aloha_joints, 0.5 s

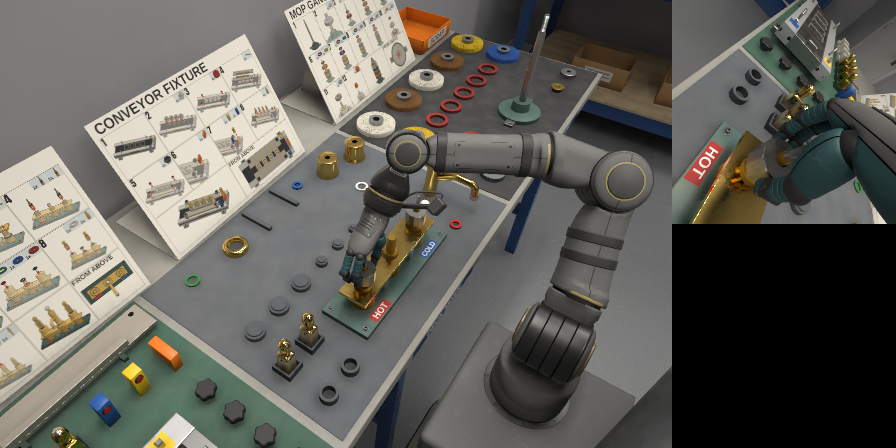R joints -89 -45 -67 112 -9 67 -59, 369 73 99, 0 0 -100, 12 99 0, 34, tips 12 16 105, 20 63 105, 5 63 106. Torso joints 353. Base. Camera 85 541 779, 41 -56 -72, -81 -59 -1
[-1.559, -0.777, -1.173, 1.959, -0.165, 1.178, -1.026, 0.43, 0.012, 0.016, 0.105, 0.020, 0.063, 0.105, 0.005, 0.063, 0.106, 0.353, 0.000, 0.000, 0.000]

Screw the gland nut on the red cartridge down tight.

[-0.614, -0.551, -0.296, 2.291, -0.346, 0.761, 0.314, 0.22, 0.015, 0.037, 0.099, 0.019, 0.051, 0.103, 0.005, 0.052, 0.102, 0.353, 0.000, 0.000, 0.000]
